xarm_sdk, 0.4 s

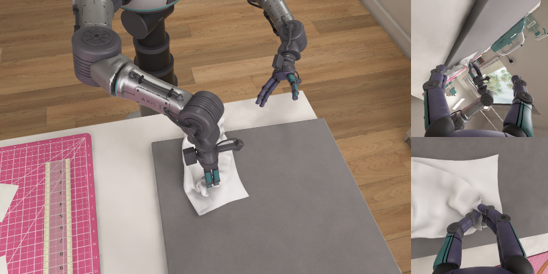R 438 -381 897, 21 -9 -97, 72 -66 21, 0, tips 0 -4 97, 8 3 98, -8 3 98. L 466 -133 921, 23 -93 -29, 74 -3 67, 83, tips 0 50 95, 8 -49 96, -8 -49 96. Camera 583 -679 1510, -28 51 -82, 85 52 3
right.set_servo_cartesian([437.9, -380.5, 896.7, 167.8, -4.2, 48.4])
right.set_gripper_position(0)
right.move_thumb(0.0, -3.7, 97.3)
right.move_index(7.6, 3.0, 98.0)
right.move_middle(-7.6, 3.1, 97.8)
left.set_servo_cartesian([465.8, -132.7, 920.9, 113.5, 42.7, 30.5])
left.set_gripper_position(850)
left.move_thumb(0.0, 50.1, 95.4)
left.move_index(7.6, -49.4, 96.5)
left.move_middle(-7.6, -49.4, 96.5)

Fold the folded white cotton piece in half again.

right.set_servo_cartesian([448.6, -368.9, 893.9, 167.9, -5.6, 48.9])
right.set_gripper_position(6)
right.move_thumb(0.0, 11.7, 88.9)
right.move_index(7.6, -9.7, 91.6)
right.move_middle(-7.6, -9.6, 91.5)
left.set_servo_cartesian([465.9, -132.7, 920.9, 113.5, 42.7, 30.5])
left.move_index(7.6, -49.3, 96.5)
left.move_middle(-7.6, -49.3, 96.5)
